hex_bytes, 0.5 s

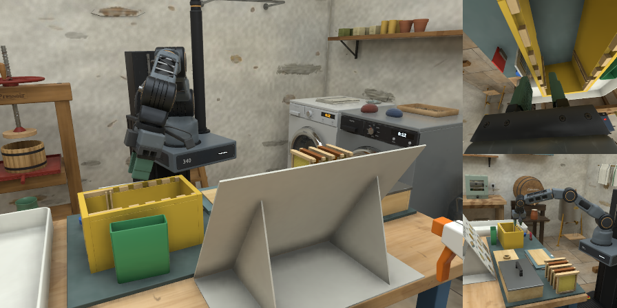R -223 274 774, -29 94 -15, 44 0 -90, 32. Base. Camera 441, 0 29 96, 100 1 0

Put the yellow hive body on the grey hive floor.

72A7AC8767F88027E8BE0800800800
